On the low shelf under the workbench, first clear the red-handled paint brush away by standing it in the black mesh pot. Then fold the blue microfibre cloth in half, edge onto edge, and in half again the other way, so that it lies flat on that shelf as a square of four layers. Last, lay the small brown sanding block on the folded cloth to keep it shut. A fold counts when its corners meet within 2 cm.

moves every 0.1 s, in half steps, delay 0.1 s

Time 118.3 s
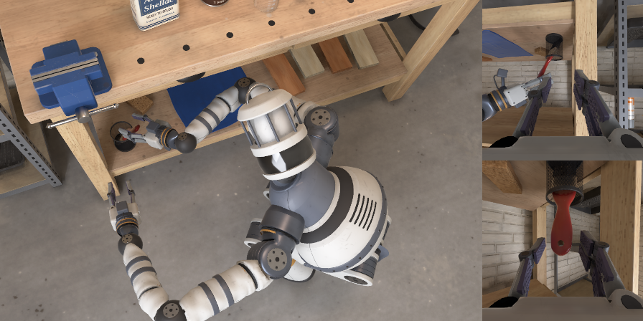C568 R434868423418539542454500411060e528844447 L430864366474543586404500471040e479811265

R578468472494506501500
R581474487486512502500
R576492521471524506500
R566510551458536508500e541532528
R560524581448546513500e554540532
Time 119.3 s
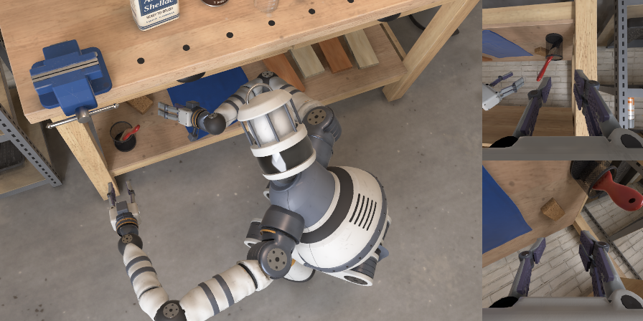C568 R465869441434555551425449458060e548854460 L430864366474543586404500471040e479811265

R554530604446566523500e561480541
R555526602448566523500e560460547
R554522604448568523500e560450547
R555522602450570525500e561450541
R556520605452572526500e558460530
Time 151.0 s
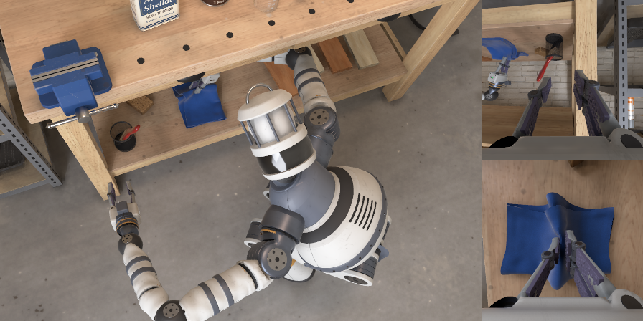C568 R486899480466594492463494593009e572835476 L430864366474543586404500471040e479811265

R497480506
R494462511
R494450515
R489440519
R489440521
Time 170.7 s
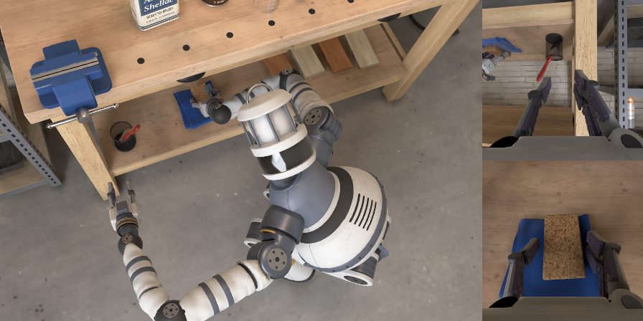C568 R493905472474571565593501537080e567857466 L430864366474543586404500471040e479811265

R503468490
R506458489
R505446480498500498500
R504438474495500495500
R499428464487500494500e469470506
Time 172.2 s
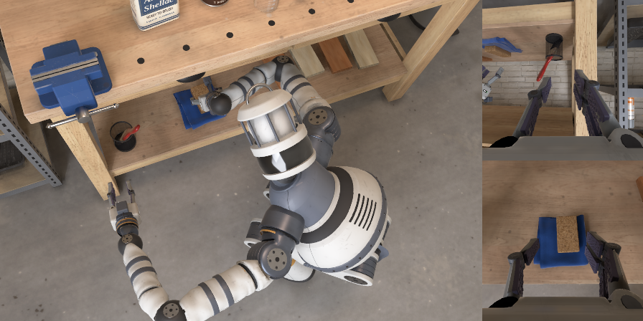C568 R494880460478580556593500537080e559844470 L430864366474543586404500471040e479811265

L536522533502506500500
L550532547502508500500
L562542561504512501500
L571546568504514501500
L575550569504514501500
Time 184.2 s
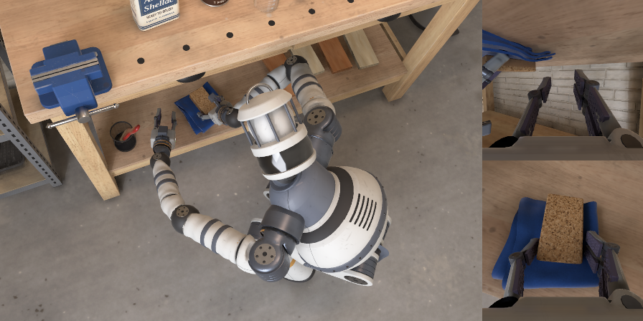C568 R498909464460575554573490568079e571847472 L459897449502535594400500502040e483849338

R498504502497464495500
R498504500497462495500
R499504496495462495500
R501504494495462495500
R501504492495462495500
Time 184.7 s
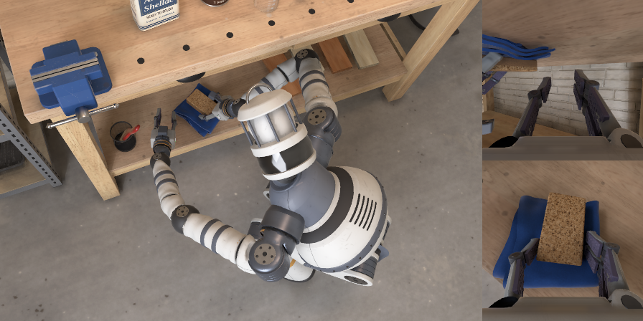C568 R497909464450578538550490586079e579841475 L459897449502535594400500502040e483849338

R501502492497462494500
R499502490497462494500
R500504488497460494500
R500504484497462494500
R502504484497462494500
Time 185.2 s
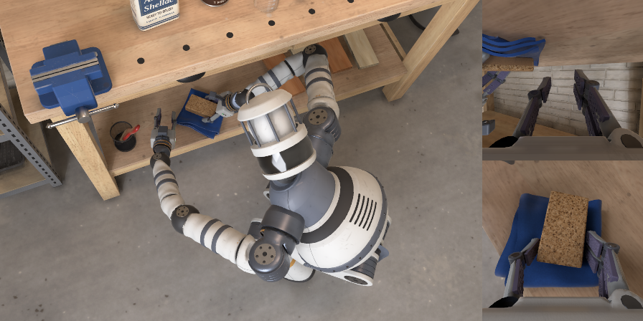C568 R497909462445581519520491598078e585836477 L459897449502535594400500502040e483849338

R502504484497464494500
R502504484497464494500
R502504482499466494500
R502502484499468496500
R502504484499470496500
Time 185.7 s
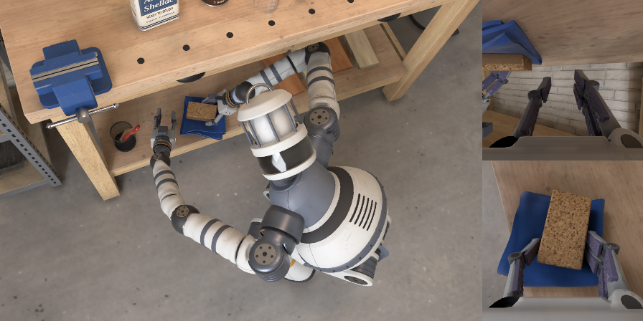C568 R498909458446584502491491599078e587832477 L459897449502535594400500502040e483849338

R500504486499470494500
R500504486501472494500
R500504488501474496500
R501504492501476496500
R501504494499478496500
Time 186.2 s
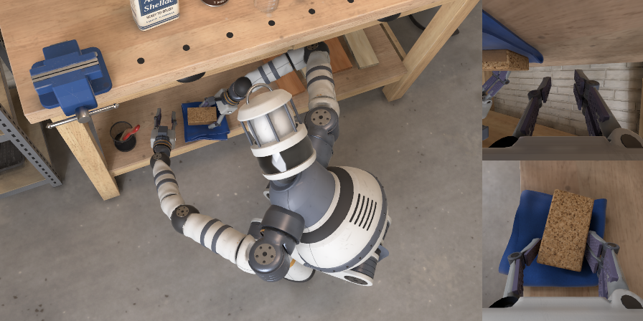C568 R498909455449586492470492595078e586831478 L459897449502535594400500502040e483849338

hold
hold
R500504498500498498500
hold
R500504498500498500500
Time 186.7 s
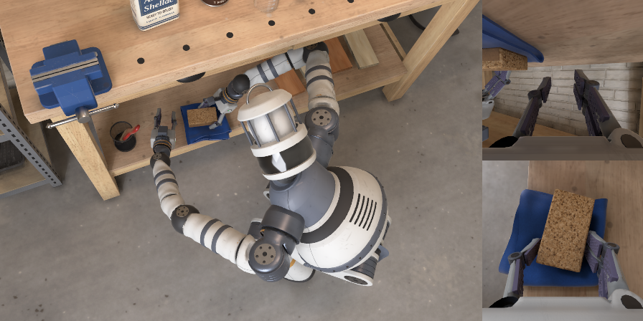C568 R498909455452587487461492592078e585830478 L459897449502535594400500502040e483849338

hold
R502504498
hold
R502504498500496498500
R500506498500490498500
R501506496498482500500
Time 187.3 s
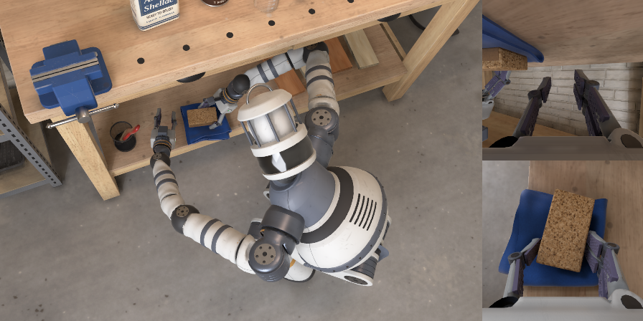C568 R498909455452587487460492591078e585830478 L459897449502535594400500502040e483849338

R501504496498474500500
R503504496500472500500
R501504494500472500500
R501504494500478500500
hold
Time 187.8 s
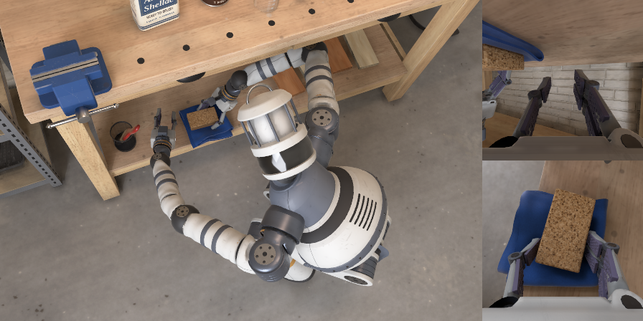C568 R498909454455586478444492583078e584830478 L459897449502535594400500502040e483849338

hold
hold
L506500485499500504520
L513498463499500510500
L521494432500502518500
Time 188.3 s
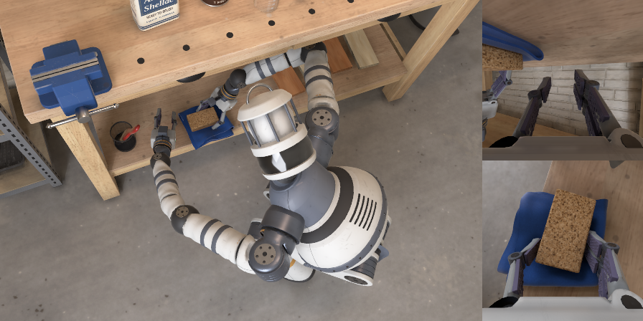C568 R498909454456586476440492580078e583830478 L460897448501535594400499502040e482849337

L529492409499502524500
L534492400498504528500
L537496406497504534500
L537508424496504542500
L536518444495506550500
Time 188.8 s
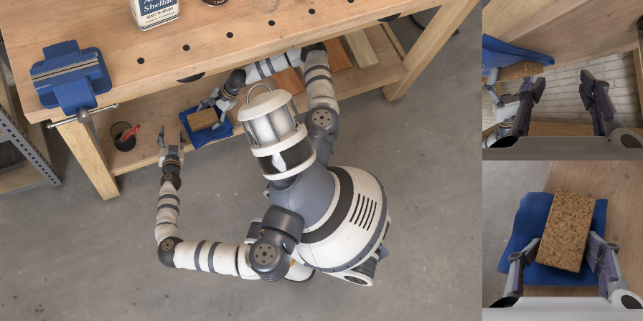C568 R498909454456586476440492580078e583830478 L466896427494536593402478502060e474850311

L536526461495506554500
L535528466494506558500e518534472
L534528470494504558500
L534528470494504558500
L536528471494504558500
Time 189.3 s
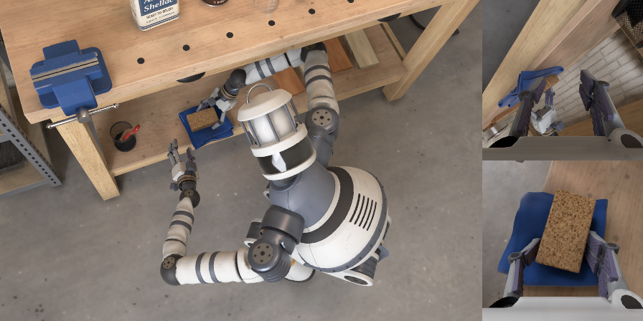C568 R498909454456586476440492580078e583830478 L475901416481535592422437508060e477856301

L538530473494504558500
L544534486494502558500e527542506
L551538497494502558500e533548521
L558542506494504556500e538550530
L555542508495504554500
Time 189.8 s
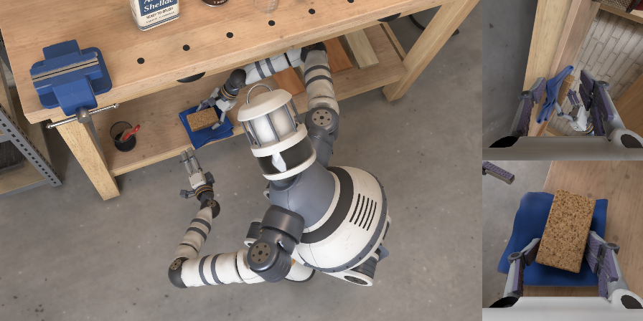C568 R498909454456586476440492580078e583830478 L484908412470527591457411513060e482865301

L547534509496502544500
L534522505498502530500
L518512502
L504504501499500504500
hold
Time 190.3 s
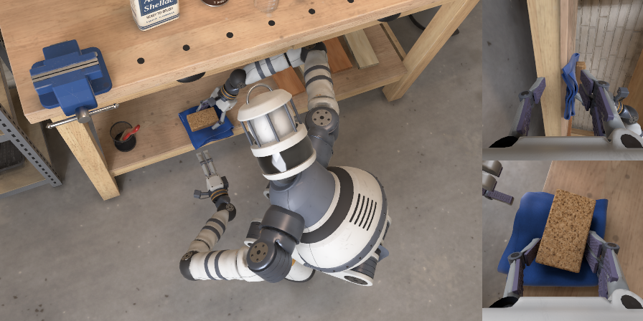C568 R498909454456586476440492580078e583830478 L495916413463517592493401516060e489873308

hold
hold
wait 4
L498498516
L495494534
L491492549
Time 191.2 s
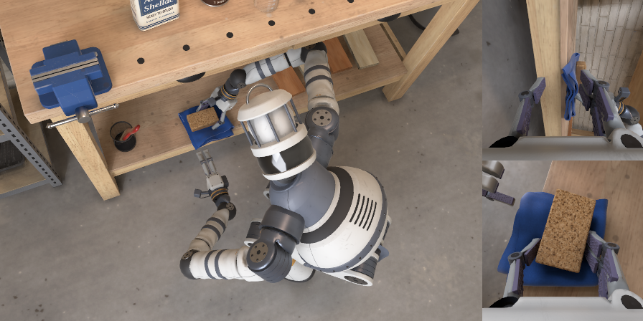C568 R498909454456586476440492580078e583830478 L495916414463517591493402516060e489873308

L489492551
L490494543
L489498533e505500523
L491500525e506502517
L491500521
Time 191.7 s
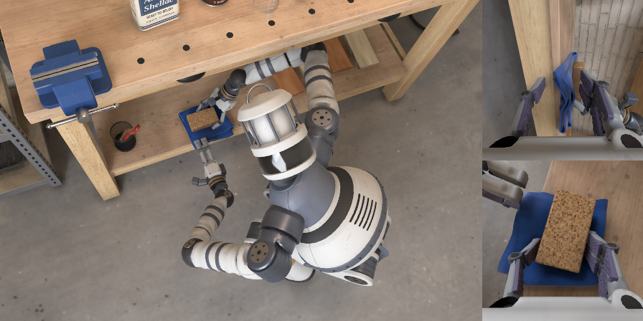C568 R498909454456586476440492580078e583830478 L492914425463517591493401516060e490872317

L494500511
hold
hold
L500502500500500500460
L500502500500500500460
L502500500500500500460
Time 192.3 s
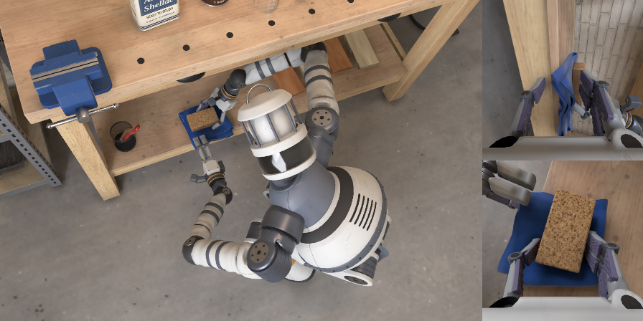C568 R498909454456586476440492580078e583830478 L491914427463517591493401516060e491872319

hold
L500500500500500500460
L498500500500500500490
L500502500500500500490
L500502500500500500490
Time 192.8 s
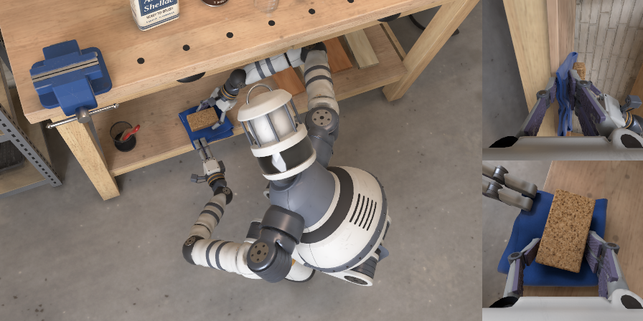C568 R498909454456586476440492580078e583830478 L491914427463517591493401516020e491872319

L500502500500500500491
L500500500498500500494
L500500500498500500495
hold
hold
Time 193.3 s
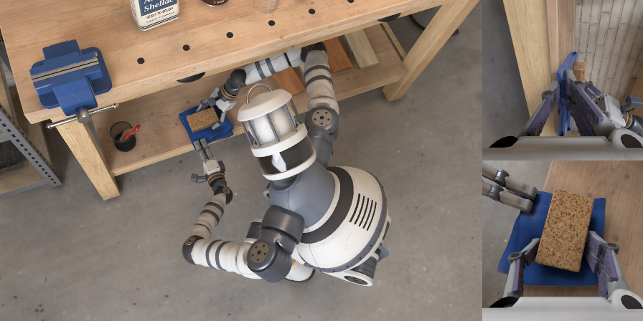C568 R498909454456586476440492580078e583830478 L491914427463518591493402516007e491872319

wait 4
R498496498496506497500
R496486497495514495500
R491482495493524495500
R487480494492530497500
R487484492492530497500
R489488494492524497500
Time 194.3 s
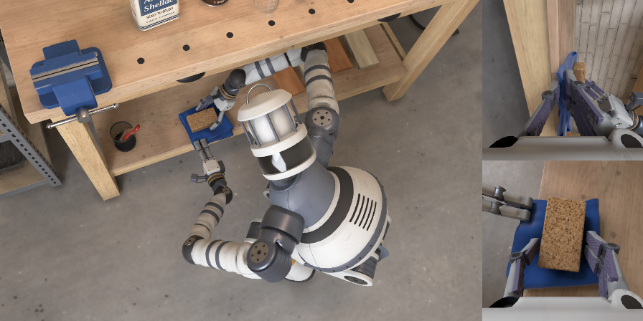C568 R497906453455587478452497588079e583829478 L491914427463518591493402516007e491872319

R492494497496514497500
hold
R500498498
hold
hold
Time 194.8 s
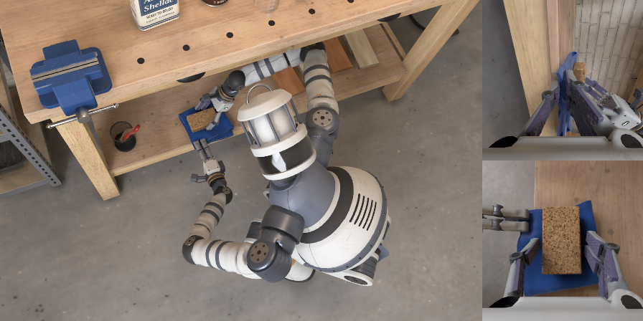C568 R495905452454587481462500593079e582828478 L491914427463518591493402516007e491872319

R500500500500500500460
R500500500500500500460
R500500500500500500460
hold
R500500500500500500460
R500500500500500500490
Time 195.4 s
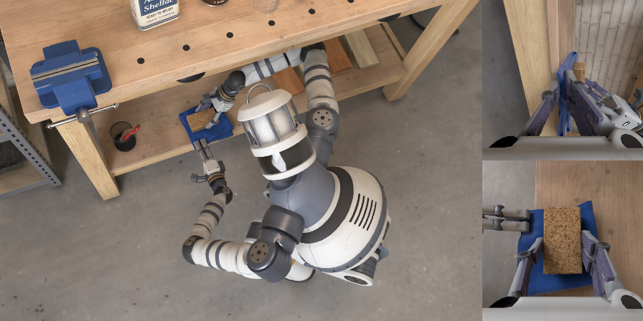C568 R495905452454587481462500593062e582828478 L491914427463518591493402516007e491872319

R500500500500500500490
R500500502500500500490
hold
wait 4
R500490498
R500476500
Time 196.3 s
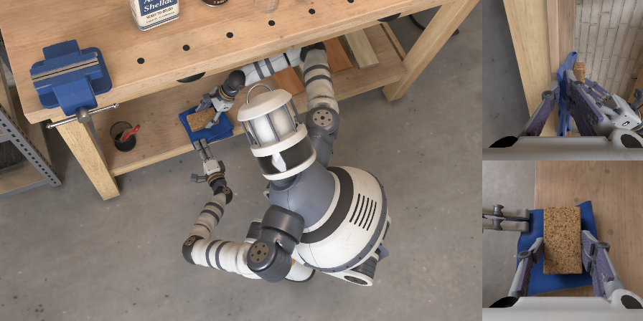C568 R495905452454587481462500593061e582828478 L491914427463518591493402516007e491872319

R500458502
R501448506498502500500
R504452527498508500500
R507464553500516500500
R511480580500524500500
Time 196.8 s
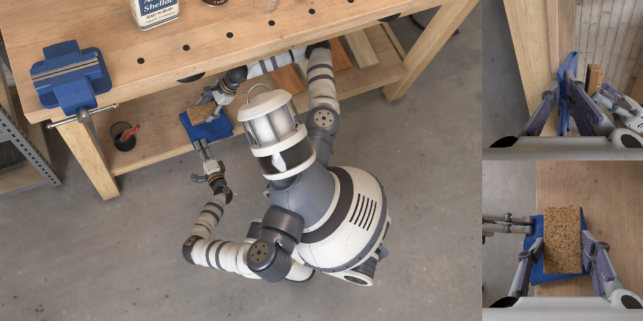C568 R496894456453587482466501594061e585825478 L491914427463518591493402516007e491872319

R513488597500530500500
R516492605500534500500
R514492603500532500500
R513494583502526500500
R508496560502518500500
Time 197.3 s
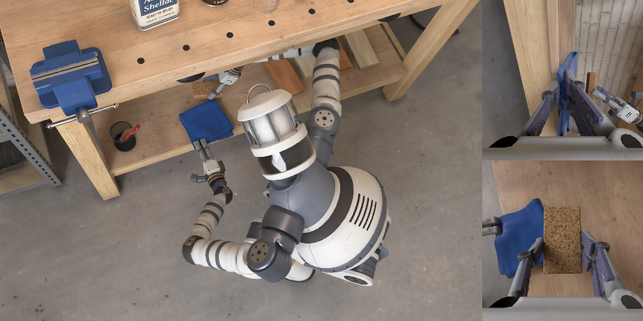C568 R499892477450587492487502599061e592824478 L491914427463518591493402516007e491872319

R506498533502512498500
hold
hold
hold
hold
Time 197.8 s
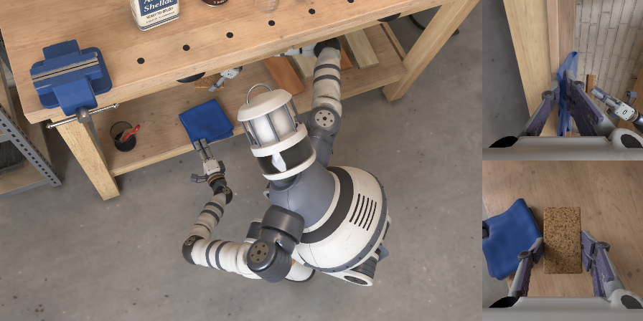C568 R500891485451587498497501600061e593823478 L491914427463518591493402516007e491872319

L500488502
L501474504
L503460510e478472515
L506454517e474460531
L507452523e475456537
L508456527e480458540
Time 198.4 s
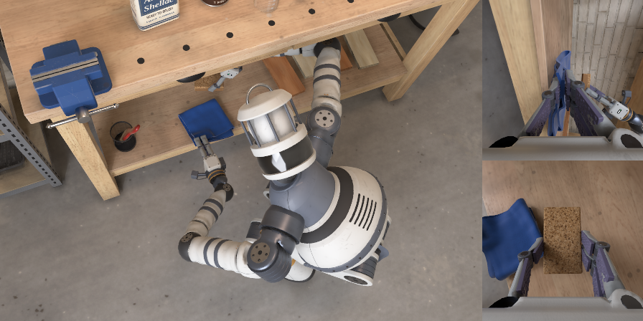C568 R500891485451587498496501600061e593823478 L492909429463518591493402517007e487867322

L511462534e487460547
R500498500 L511466538e495462552
L511472536e499464548
L508480527e500466542
L506488517e500478526
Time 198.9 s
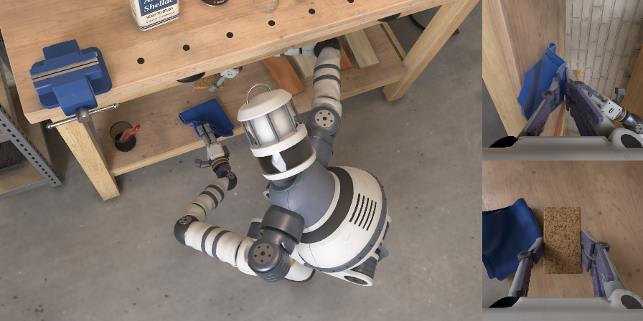C568 R500891484451587498496501600061e593823478 L495899437463518591493402516007e484857333

Le500490512
hold
hold
hold
R493510519500502502500
R486520541500504502500
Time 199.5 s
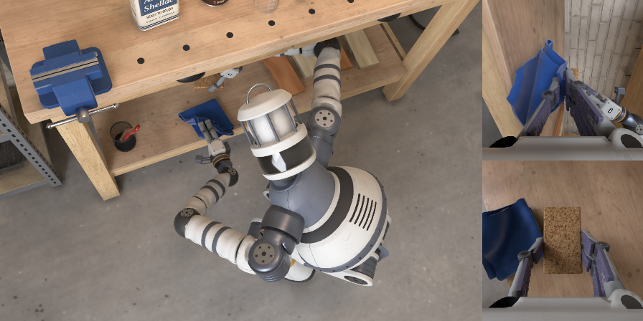C568 R500891485451587498496501600061e593823478 L495897439463518591493402517007e484854336

R479532564500506500500
R475536579502510500500
R474542585502510500500
R475540579502510500500
R482538556
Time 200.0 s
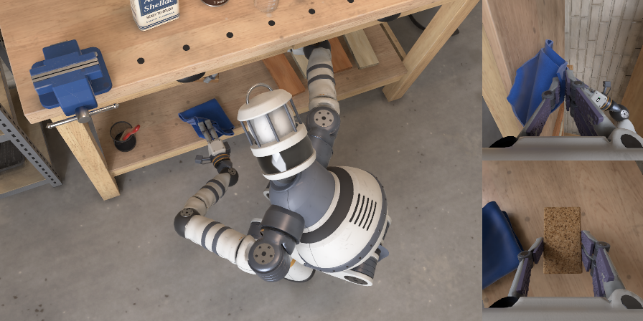C568 R495898499450587499501502600061e584826478 L495897439463518591493402517007e484854336

R492534531
R496532512
R499530504502502500500
R500524500
R500518500
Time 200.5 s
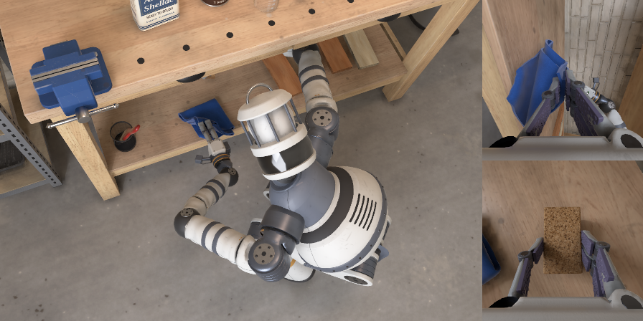C568 R493907507450587501504501600061e576830477 L495897439463518591493402517007e484854336

hold
hold
hold
R500500500500500500521
hold
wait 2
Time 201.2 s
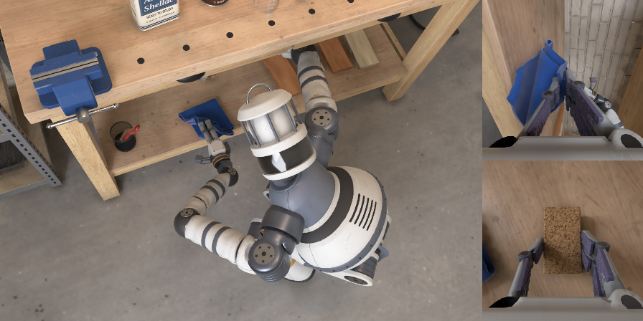C568 R493909507450587502505501600061e576831477 L495897439463518591493402517007e484854336

hold
hold
hold
hold
R500486500
R500470500
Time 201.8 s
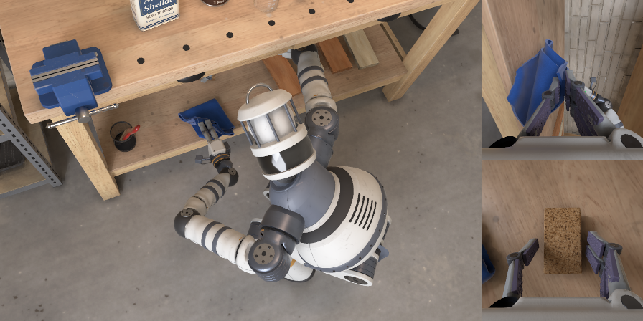C568 R493909507450587502505501600082e576831477 L495897439463518591493402517007e484854336

R500452500
R501446492
R505454464502496498500
R511472435505492497500
R514486411507490495500e538490501
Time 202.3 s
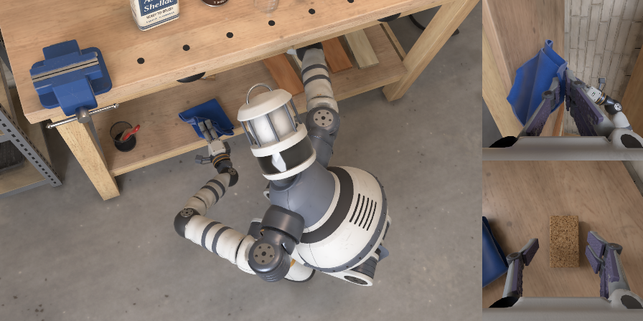C568 R493900506450587502505500600082e580827478 L495897439463518591493402517007e484854336

R516494399505488495500e532494500
R515496393505488493500e524500499
R515496391505488493500e514496500
R515496391507488493500
R516498395507488495500
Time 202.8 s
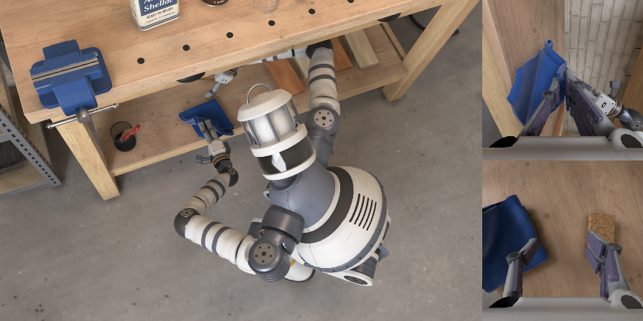C568 R497897481454589504496493600082e588825478 L495897439463518591493402517007e484855336

R514498411505488495500
R511500433
R505500462501494496500
hold
hold
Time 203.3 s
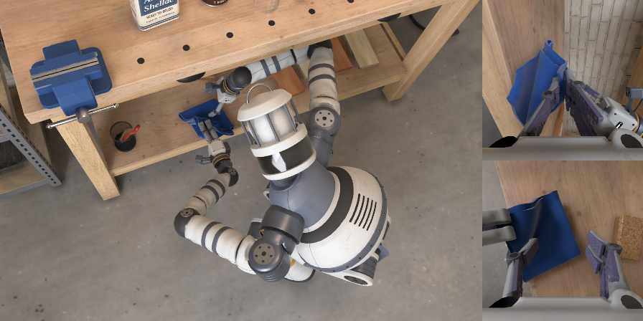C568 R500896462457590505488489599082e587824478 L495897439463518591493402517007e484854336

hold
R498510498498500500460
R500520498500500500460
R500532500500500500460
R500536500
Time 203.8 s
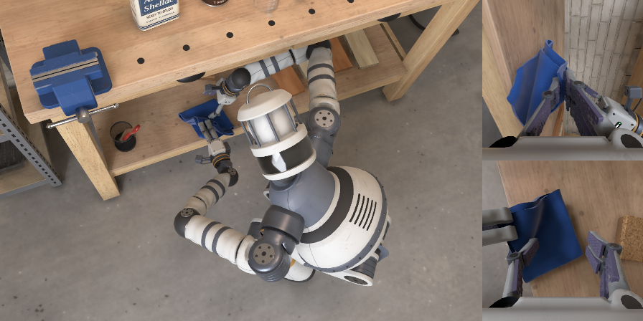C568 R499898462457590504487490599082e586825478 L495897439463518591493402517007e484854336

R500534500
R502526500500500500460
R502514500
R500506500
hold
